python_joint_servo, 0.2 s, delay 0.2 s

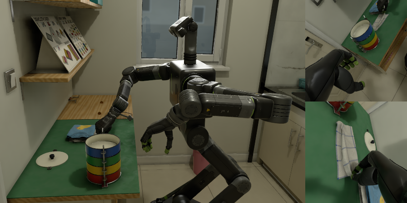R joints 78 39 -107 112 28 -53 46, 460 -91 33, 22 -21 -95, 68 73 0, 0, tips 14 40 125, 17 52 126, 6 44 67, -10 40 59, -21 40 54. L joints 88 128 -79 130 115 -61 -31, 226 435 245, 1 -1 -100, -87 50 -1, 50, tips 15 -15 125, 21 -79 126, 4 -80 125, -13 -79 122, -27 -82 109. Torso joints 280. Base. Camera 371 1274 700, -13 -94 -31, -99 13 3
right.servo_j([1.370, 0.672, -1.861, 1.958, 0.486, -0.922, 0.797])
right.gripper.move(0.000)
right.move_thumb(0.014, 0.040, 0.125)
right.move_index(0.017, 0.052, 0.126)
right.move_middle(0.006, 0.044, 0.067)
right.move_ring(-0.010, 0.040, 0.059)
right.move_little(-0.021, 0.040, 0.054)
left.servo_j([1.540, 2.230, -1.381, 2.268, 2.014, -1.061, -0.550])
left.gripper.move(0.050)
left.move_thumb(0.015, -0.015, 0.125)
left.move_index(0.021, -0.079, 0.126)
left.move_middle(0.004, -0.080, 0.125)
left.move_ring(-0.013, -0.079, 0.122)
left.move_little(-0.027, -0.082, 0.109)
torso.move(0.280)
base.move(0.000, 0.000, 0.000)

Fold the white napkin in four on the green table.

right.servo_j([1.357, 0.676, -1.858, 1.990, 0.463, -0.949, 0.815])
right.move_thumb(0.017, 0.058, 0.119)
right.move_index(0.020, 0.035, 0.119)
right.move_middle(0.006, 0.045, 0.063)
right.move_ring(-0.010, 0.041, 0.057)
right.move_little(-0.021, 0.041, 0.051)
left.servo_j([1.540, 2.230, -1.380, 2.269, 2.014, -1.061, -0.549])
left.move_middle(0.004, -0.079, 0.125)
left.move_ring(-0.013, -0.080, 0.122)
left.move_little(-0.027, -0.081, 0.109)
